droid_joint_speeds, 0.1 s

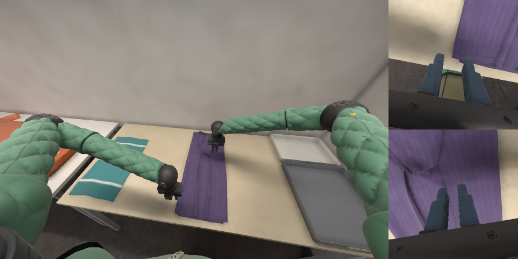R joints 87 26 -117 94 -96 61 -110, 762 -51 107, 0 0 -100, 1 -100 0, 14. L joints 77 49 -119 140 53 -73 98, 408 158 125, 1 0 -100, -1 -100 0, 26. Torso joints 856. Base. Camera 150 13 823, 75 10 -66, 13 -99 0

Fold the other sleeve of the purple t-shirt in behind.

[-0.01, 0.13, -0.07, 0.40, -0.24, -0.02, 0.34, 0.87, -0.05, -0.06, 0.01, -0.05, -0.03, 0.01, 0.03, 0.76, 0.000, 0.000, 0.000, 0.00]
